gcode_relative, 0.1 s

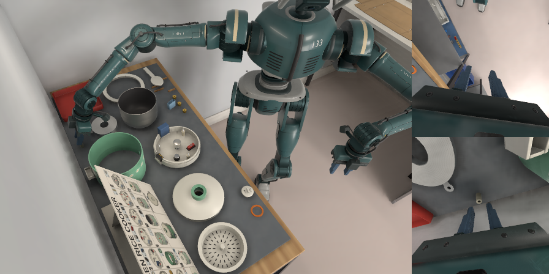R 322 -789 62, 18 -32 -93, 87 50 0, 28. L 416 202 143, 0 0 -100, 0 100 0, 40. Base. Camera 1009 -274 1046, -61 -1 -79, -7 100 5

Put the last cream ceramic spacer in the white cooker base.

T1 G91 G1 X-0.4 Y0.8 Z-5.1 A-0.2 B-0.2 C0.2 S27.9
